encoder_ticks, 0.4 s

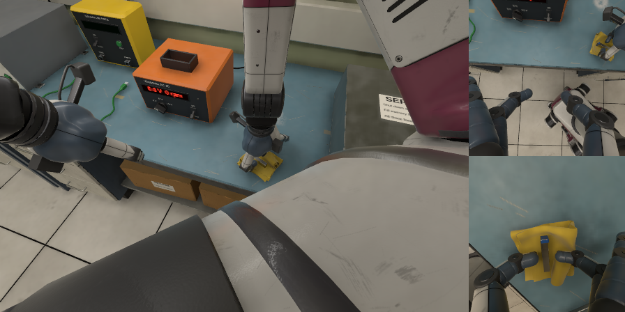R joints 134 -8 -1 129 -142 0 -144, 395 -245 11, 5 -10 -99, 38 -92 11, 23, tips 0 -21 129, 23 101 130, 0 20 130, -23 102 130. L joints 111 39 81 133 82 65 -39, 427 46 192, 30 -32 -90, -72 -69 1, 45, tips 0 32 145, 23 -103 129, 0 -31 147, -23 -100 131. Torso joints 233. Camera 125 -33 505, 52 -26 -82, -45 -89 0
3576,1959,2040,3515,428,2046,405,23,0,-21,129,23,101,130,0,20,130,-23,102,130,3310,2496,2968,3558,2981,2785,1603,45,0,32,145,23,-103,129,0,-31,147,-23,-100,131,233

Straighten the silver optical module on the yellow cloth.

3580,1955,2044,3519,431,2045,408,23,0,-21,129,23,102,129,0,20,131,-23,102,130,3310,2496,2968,3558,2981,2785,1603,45,0,32,145,23,-102,130,0,-31,147,-23,-103,128,233
